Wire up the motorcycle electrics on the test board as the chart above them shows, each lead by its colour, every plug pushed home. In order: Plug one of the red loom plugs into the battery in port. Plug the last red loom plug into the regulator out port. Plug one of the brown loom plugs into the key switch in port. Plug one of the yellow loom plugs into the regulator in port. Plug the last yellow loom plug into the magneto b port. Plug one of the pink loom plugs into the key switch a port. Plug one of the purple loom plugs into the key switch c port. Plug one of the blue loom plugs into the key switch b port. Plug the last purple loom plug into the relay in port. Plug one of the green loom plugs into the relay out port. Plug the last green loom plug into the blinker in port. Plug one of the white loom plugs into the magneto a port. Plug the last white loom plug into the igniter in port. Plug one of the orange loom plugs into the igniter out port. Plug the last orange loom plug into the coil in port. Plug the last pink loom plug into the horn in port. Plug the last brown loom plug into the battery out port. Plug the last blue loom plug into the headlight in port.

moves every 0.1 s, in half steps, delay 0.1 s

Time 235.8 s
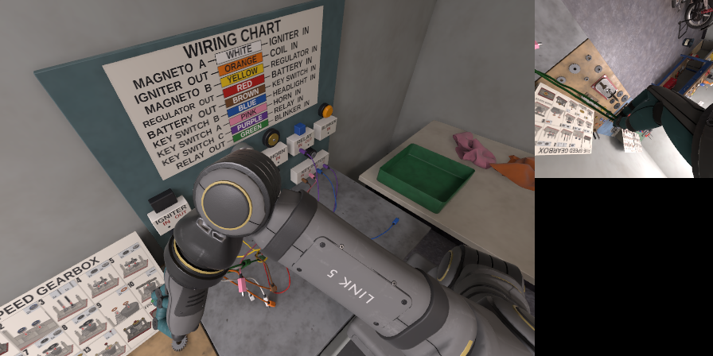C543 R457578282420553529508556417000t513535605i514542605m505538553e552577266

R484474476497490509500
R484476478496492508500
R487478479496492508500
R487480481498492507500
R490482482497492505500
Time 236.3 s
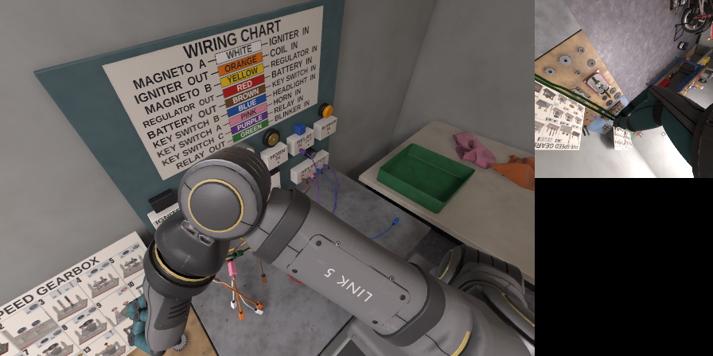C543 R453573277416549523509555417000t513535605i514542605m505538553e551576269

hold
R497492492
hold
hold
hold
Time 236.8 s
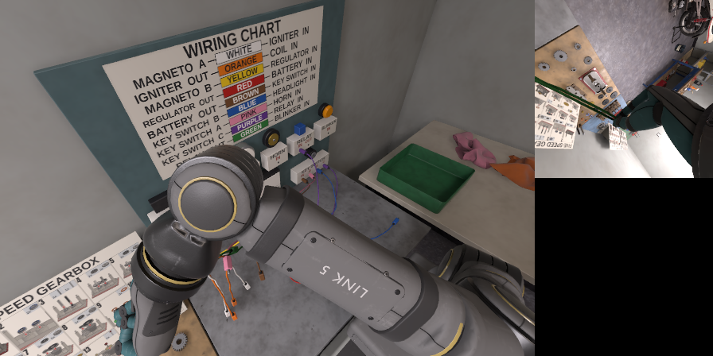C543 R452572275415548520511554417000t513535605i514542605m505538553e550576270

hold
hold
hold
hold
hold
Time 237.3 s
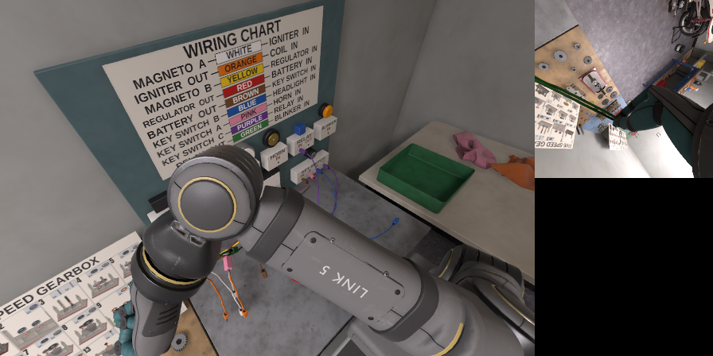C543 R451572275415548520511554417000t513535605i514542605m505538553e550576270

hold
hold
hold
hold
hold
